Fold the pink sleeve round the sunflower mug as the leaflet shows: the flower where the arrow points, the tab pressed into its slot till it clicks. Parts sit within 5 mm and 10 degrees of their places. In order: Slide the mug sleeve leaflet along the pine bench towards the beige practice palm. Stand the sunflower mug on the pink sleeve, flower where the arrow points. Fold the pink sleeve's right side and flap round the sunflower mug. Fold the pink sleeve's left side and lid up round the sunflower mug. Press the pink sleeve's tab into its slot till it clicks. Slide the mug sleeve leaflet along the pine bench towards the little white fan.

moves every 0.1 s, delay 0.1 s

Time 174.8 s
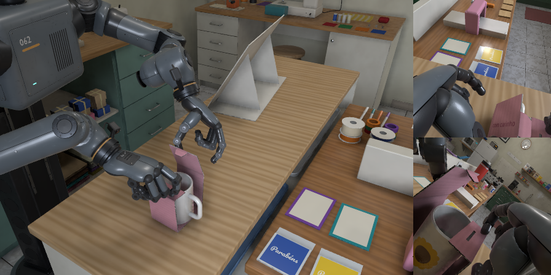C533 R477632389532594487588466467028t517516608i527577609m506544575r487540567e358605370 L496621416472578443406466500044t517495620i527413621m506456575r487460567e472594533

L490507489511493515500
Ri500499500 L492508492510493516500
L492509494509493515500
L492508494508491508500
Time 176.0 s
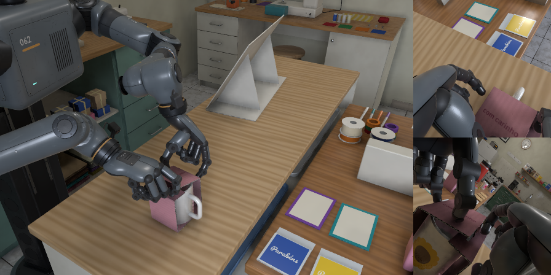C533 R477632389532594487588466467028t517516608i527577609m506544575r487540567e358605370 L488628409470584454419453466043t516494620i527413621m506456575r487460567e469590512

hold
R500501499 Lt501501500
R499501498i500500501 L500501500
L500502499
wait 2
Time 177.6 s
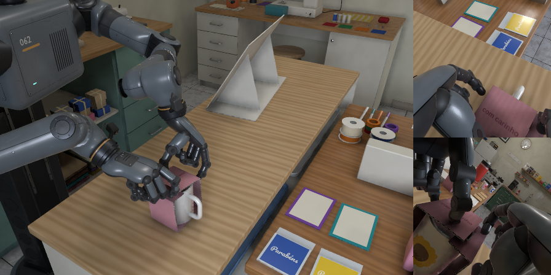C533 R477632389532594487588466467028t517516608i527577609m506544575r487540567e357604369 L488629409470584454419453466043t517494620i527413621m506456575r487460567e469591512

hold
R501502501i500499500
R502502502
R502502502 L500501499
L500502499
L500503498
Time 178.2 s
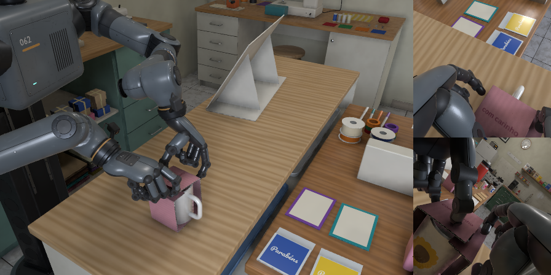C533 R477632389532594487588466467028t517516608i527577609m506544575r487540567e357604369 L488629409470584454419453466043t517494620i527413621m506456575r487460567e469591512

L500504498
R500502500 L499505498
R500502499 L499506498t501500500
R501501499500500500500i500501500 L501501499500500500500
Ri500501500 L500500499
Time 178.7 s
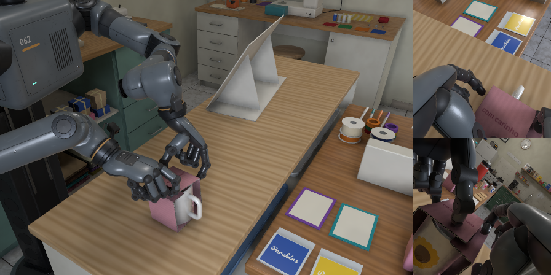C533 R477632389532594487588466467028t517516608i527577609m506544575r487540567e357604369 L488629409470583453419452466044t517495620i527413621m506456575r487460567e469591512

Ri500501500 L500500499
hold
Ri500500501 Lt500499500
R500500500
hold
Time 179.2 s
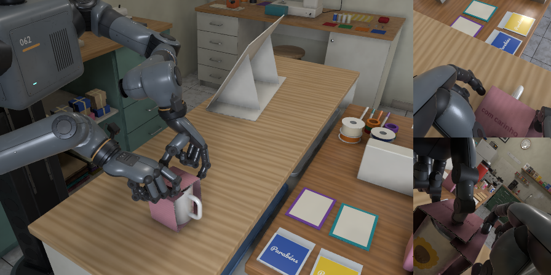C533 R477632389532594486588466467028t517516608i527577609m506544575r487540567e357605369 L488629409470583454419452466044t517495620i527413621m506456575r487460567e469591512

R501501501
hold
R502501502 Lt499500500
R502501502 L500501500
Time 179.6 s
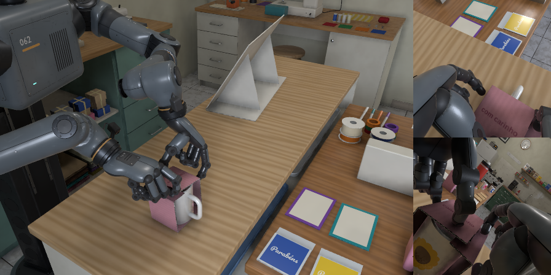C533 R477632389532594486588465467028t517516608i527577609m506544575r487540567e358605370 L488629409470583454419452466043t517494620i527413621m506456575r487460567e469591512

hold
hold
hold
hold
L500502500
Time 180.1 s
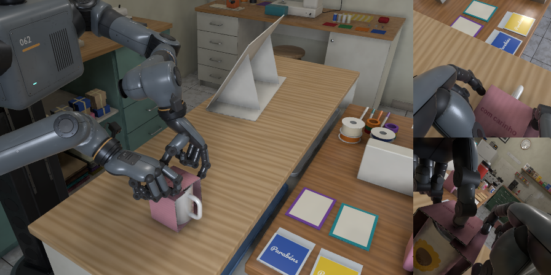C533 R478632390532594487588465467028t517516608i527577609m506544575r487540567e358605370 L488629409470583454419452466043t517494620i527413621m506456575r487460567e469591512

L499503499
L499503499501500500500
hold
L500502500
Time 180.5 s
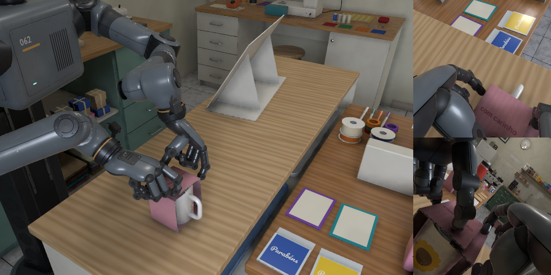C533 R478632390532594487588465467028t517516608i527577609m506544575r487540567e358605370 L487630408470584454419452466043t517494620i527413621m506456575r487460567e469591511

L500503500
L500503500
L500503499
L500503499
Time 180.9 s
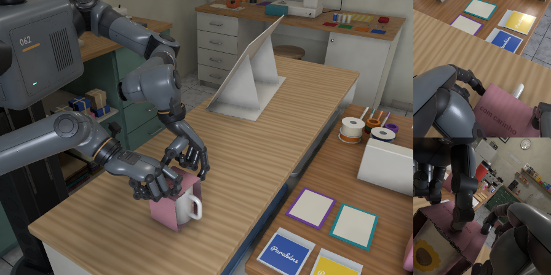C533 R478632390532594487588465467028t517516608i527577609m506544575r487540567e358605370 L487631408470584454419452466043t517494620i527413621m506456575r487460567e468592511

L500503499t501500501
L500503499
Lt501499500
L500503499
hold
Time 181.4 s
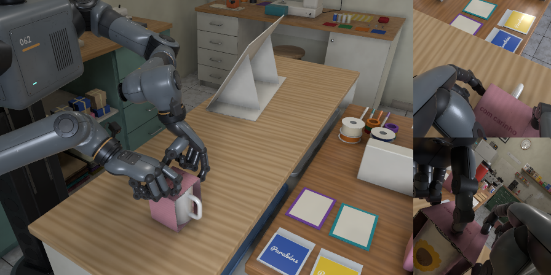C533 R478632390532594487588466467028t517516608i527577609m506544575r487540567e358605370 L487632408470583454419452466044t517495620i527413621m506456575r487460567e468592511

Ri500499500
Rt500499500i500500499 Lt500499501i500499502
R499498499t500493507i501506508 L502499501t500505504i501493504
R498493497t500489513i501515516 L503494504t500506504
R490485492t499484515i501516516 L507482515500501499500t500506503
R480479487t500489509i501507509 L511471528499503499500
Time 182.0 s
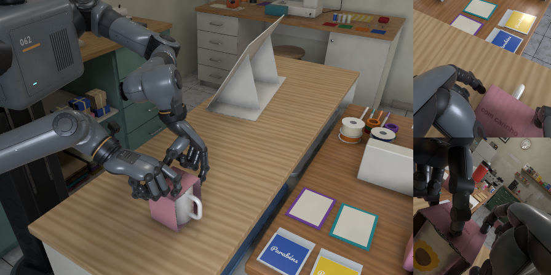C533 R477631389532594487588466467037t517510614i527584618m506544575r487540567e358604369 L488631409470584454419452466051t517499623i528406625m506456575r487460567e469592512

R473474484i500502501e470474494 L513465537499505498500
R469472483t500498500e465472497 L513464540500506499500t500500499
R468473482e463471500 L515464542500507499500
R468475481e463476505 L518463543499508499500
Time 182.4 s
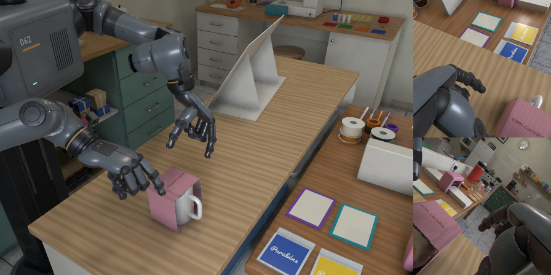C533 R466620383532594487588465467052t517499624i528593626m506544575r487540567e346593367 L493617423469584455416454472054t517502624i528406625m506456575r487460567e473589525

R473478484 L521464544499510498500
R479482488 L523465545499511498500e503484538
R487489493 L525466545499511498500
L527465545499511498500
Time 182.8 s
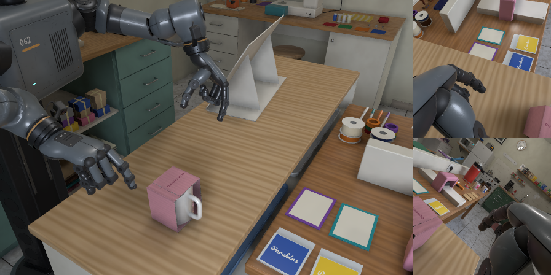C533 R455611376532594487588465467054t517498623i528594625m506544575r487540567e332586369 L501601442465584458412456484054t517502623i528406625m506456575r487460567e475583541

L528467545499511499500
L529467545499511499500
L528470545499510498500
L526474546499510498500
